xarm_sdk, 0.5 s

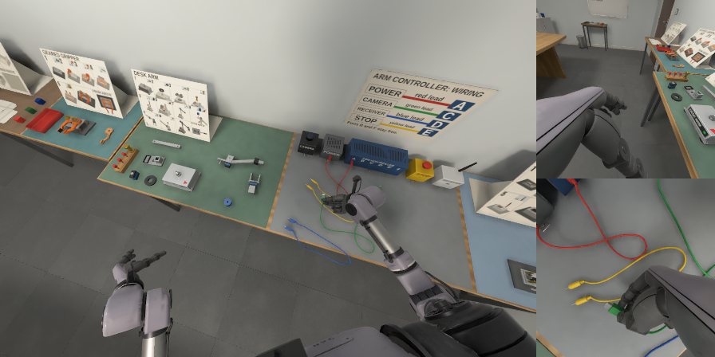R 380 -347 867, 46 69 -56, -19 -54 -82, 2, tips 14 38 124, 21 57 126, 5 55 125, -12 43 56, -28 40 50. L 366 371 993, 54 -28 -79, -28 -95 15, 96, tips 15 12 123, 26 -105 124, 5 -106 125, -16 -106 122, -40 -102 103. Base. Head -18 65. Camera 217 -18 1656, 40 -13 -91, -31 -95 0
right.set_servo_cartesian([380.1, -347.0, 866.7, -124.6, -6.8, -29.1])
right.set_gripper_position(20)
right.move_thumb(14.3, 38.4, 123.7)
right.move_index(21.3, 56.6, 125.8)
right.move_middle(5.0, 54.8, 124.9)
right.move_ring(-11.8, 42.8, 55.7)
right.move_little(-27.8, 40.2, 50.5)
left.set_servo_cartesian([366.5, 371.2, 993.2, 169.5, -36.3, -10.5])
left.set_gripper_position(850)
left.move_thumb(15.0, 12.0, 123.1)
left.move_index(25.9, -105.4, 124.4)
left.move_middle(5.0, -106.2, 125.3)
left.move_ring(-16.1, -106.3, 121.7)
left.move_little(-39.7, -102.0, 103.2)
base.move(0.0, 0.0, 0.0)
head.move(-18.0, 65.0)

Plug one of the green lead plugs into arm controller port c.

right.set_servo_cartesian([381.0, -348.6, 867.3, -124.6, -6.8, -29.1])
right.set_gripper_position(0)
right.move_thumb(18.4, 67.9, 110.2)
right.move_index(19.8, 38.7, 117.9)
right.move_middle(5.0, 40.1, 117.0)
right.move_ring(-11.7, 42.9, 55.8)
right.move_little(-27.8, 40.3, 50.4)
left.set_servo_cartesian([367.4, 369.8, 993.1, 169.5, -36.3, -10.5])
left.move_thumb(15.0, 11.9, 123.1)
base.move(89.3, -106.1, -9.7)
